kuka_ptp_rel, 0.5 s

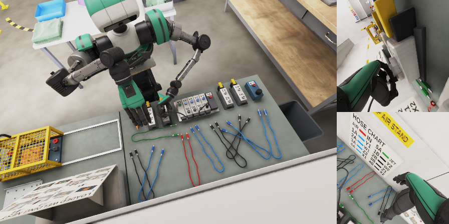R joints 115 26 -73 83 -106 97 -126, 549 -58 440, 0 0 -100, 100 0 0, 96, tips 15 -12 123, 21 106 124, 4 106 125, -13 107 122, -28 104 102. L joints 36 58 -67 123 9 -11 -42, 455 36 86, 92 -26 -29, 29 95 9, 2, tips 17 -35 106, 20 -57 107, 7 -45 63, -10 -43 56, -22 -42 51. Torso joints 277. Base. Camera 883 -40 992, -45 11 -89, 41 91 -9

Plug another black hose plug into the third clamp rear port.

R: PTP_REL {A1 -0.06, A2 -0.14, A3 -0.07, A4 -0.37, A5 -0.05, A6 -0.13, A7 -0.21}
L: PTP_REL {A1 -1.32, A2 -0.86, A3 0.28, A4 -1.69, A5 -1.00, A6 1.17, A7 -0.22}
L: GRIP(0.0)
L: SET_thumb({thumb_x 0.0, thumb_y -1.1, thumb_z 0.0})
L: SET_index({index_x 0.3, index_y 1.0, index_z -0.1})
